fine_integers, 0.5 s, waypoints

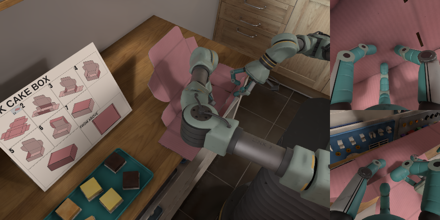R 440 -97 920, 33 48 -81, 47 66 59, 13, tips 0 -6 151, 16 9 109, -16 9 108. L 542 25 878, 1 -1 -100, -3 100 -1, 40, tips 0 29 146, 24 -13 147, -23 -15 147. Base. Camera 245 633 1686, 37 -50 -78, -80 -61 1
43986,-9705,92022,8516,26969,8743,1343,0,-645,15058,1621,949,10869,-1645,933,10808,54209,2492,87764,-400,31364,-156,3954,0,2860,14645,2392,-1326,14661,-2269,-1529,14664,0,0,0

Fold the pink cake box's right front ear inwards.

41221,-14326,91022,7109,26290,9835,931,0,-88,14685,1575,910,10885,-1705,941,10789,54023,2623,86613,-223,31434,70,4862,0,3234,14759,3393,-1426,14861,-2377,-1715,14666,3,9,0
